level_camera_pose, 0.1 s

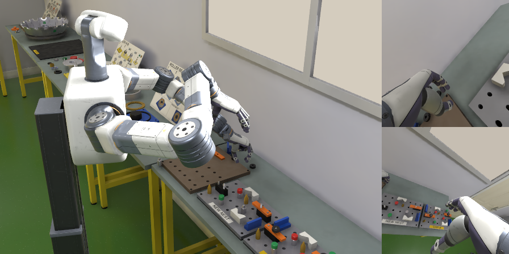R 115 672 1345, 0 100 0, 99 0 16, 96, tips 15 -12 123, 21 106 124, 4 106 125, -13 107 122, -28 104 102. L 219 1033 1751, 6 100 0, -98 6 -19, 27, tips 15 -26 125, 23 -68 126, 6 -68 126, -10 -40 66, -21 -39 60. Base. Camera 1126, 0 44 90, 100 1 0
R529668586500600500599500516096t500500500i500500500m500500500r500500500l500500500 L555758688506600500402506481027t500500500i500500500m500500500r500500500l500500500 B500500500

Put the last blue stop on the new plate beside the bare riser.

L552758702507600500401507486027
